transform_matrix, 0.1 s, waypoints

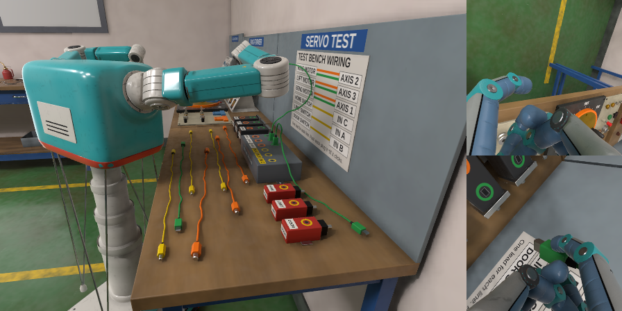R 554 -356 1074, 73 -5 -68, 52 -60 60, 0, tips 0 26 79, 18 0 126, 0 19 126, 15 0 93. L 484 359 1030, 32 47 -82, -25 88 41, 0, tips 0 -26 79, 25 0 123, 0 -25 124, 15 0 92. Base. Camera -492 -868 1256, 78 49 -39, 54 -84 0
right matrix: 0.437 0.521 0.733 0.554 0.796 -0.604 -0.046 -0.356 0.418 0.604 -0.678 1.074; gripper: 0.000; thumb: 0.000 0.026 0.079; index: 0.018 0.000 0.126; middle: 0.000 0.019 0.126; ring: 0.015 0.000 0.093
left matrix: -0.913 -0.246 0.324 0.484 -0.069 0.879 0.472 0.359 -0.401 0.409 -0.820 1.030; gripper: 0.000; thumb: 0.000 -0.026 0.079; index: 0.025 0.000 0.123; middle: 0.000 -0.025 0.124; ring: 0.015 0.000 0.092
base: 0.000 0.000 0.000

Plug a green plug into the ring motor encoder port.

right matrix: 0.441 0.524 0.729 0.577 0.795 -0.605 -0.046 -0.342 0.417 0.600 -0.683 1.065; gripper: 0.001; thumb: 0.000 0.024 0.085; index: 0.005 0.000 0.122; middle: 0.000 0.005 0.121; ring: 0.019 0.000 0.083
left matrix: -0.914 -0.251 0.320 0.483 -0.079 0.881 0.467 0.360 -0.399 0.401 -0.825 1.030; thumb: 0.000 -0.023 0.084; middle: 0.000 -0.024 0.124; ring: 0.018 0.000 0.084
